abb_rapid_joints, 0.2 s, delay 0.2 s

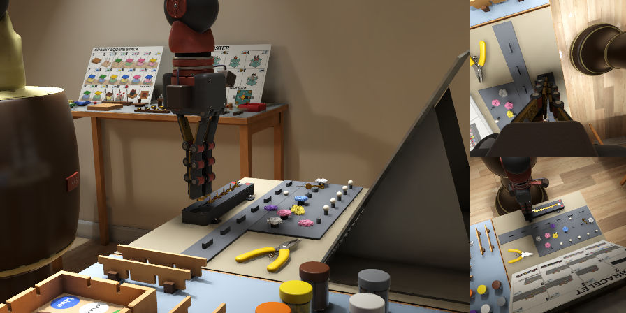R joints 25 18 39 96 0 27 96, 495 -214 60, 0 0 -100, -86 51 0, 1. Torso joints 255. Camera 636 -1063 287, -9 97 -21, 100 9 -2
MoveAbsJ [24.7,18.1,38.7,95.7,-0.4,27.4,96.3], vmax, fine, tool0;
g_MoveTo 0.7;
Set_torso [255.0];

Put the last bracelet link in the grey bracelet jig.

MoveAbsJ [24.2,18.4,38.7,95.4,-0.4,27.4,96.1], vmax, fine, tool0;
g_MoveTo 0.0;
